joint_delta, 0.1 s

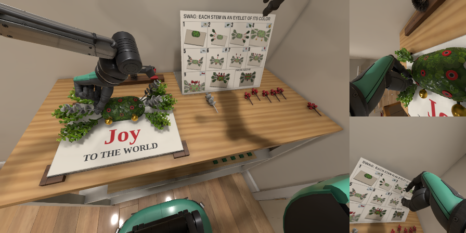R joints 150 79 -94 128 59 -87 63, 520 -327 1122, 47 -16 -87, 81 -31 50, 10, tips 15 29 124, 15 65 125, 6 44 74, -10 40 66, -21 39 59. L joints 137 17 -123 102 90 -103 98, 500 144 864, -33 43 -84, -80 -59 2, 0, tips 14 -37 125, 17 -51 126, 6 -44 64, -10 -43 57, -22 -42 52. Torso joints 131. Base. Head -14 36. Camera 204 -21 1157, 59 -20 -78, -23 -97 7

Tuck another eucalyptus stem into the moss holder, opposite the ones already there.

R500500500500500500500501t500500500i499500500m500499499r500500499l500500500 Lt500503500i500497501m500500500r500500500l500500501 E500500
